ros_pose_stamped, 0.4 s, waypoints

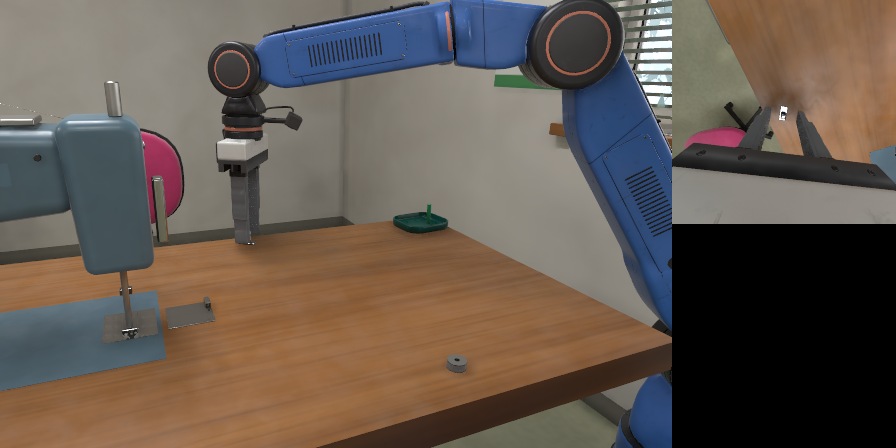R 684 602 24, 0 0 -100, -86 51 1, 48. Camera -123 774 299, 88 -37 -30, -39 -92 2
pose: {position: {x: 0.6836, y: 0.6017, z: 0.0243}, orientation: {x: 0.497, y: -0.868, z: -0.003, w: 0.001}}
gripper: {position: 0.0479}

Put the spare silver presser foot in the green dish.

pose: {position: {x: 0.6838, y: 0.6019, z: 0.0222}, orientation: {x: 0.497, y: -0.868, z: 0.001, w: -0.002}}
gripper: {position: 0.0079}
